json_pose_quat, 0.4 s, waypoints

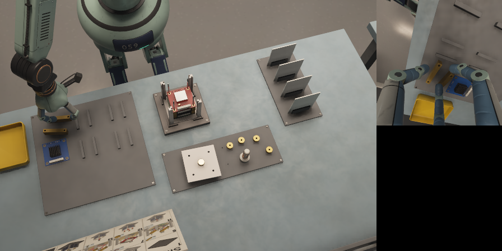R 317 -274 59, 0 1 -100, 99 -17 0, 47, tips 0 -31 147, 27 16 146, -27 15 146. Base. Camera 934 -64 1136, -39 12 -91, 29 96 0
{"arm": {"position": [0.317, -0.274, 0.059], "rotation": [0.002, -0.765, -0.644, -0.005], "gripper": 0.047, "thumb": [0.000, -0.031, 0.147], "index": [0.027, 0.016, 0.146], "middle": [-0.027, 0.015, 0.146]}, "base": [0.000, 0.000, 0.000]}

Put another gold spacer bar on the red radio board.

{"arm": {"position": [0.314, -0.298, 0.048], "rotation": [0.002, -0.768, -0.640, 0.001], "thumb": [0.000, -0.031, 0.146], "middle": [-0.028, 0.016, 0.147]}}
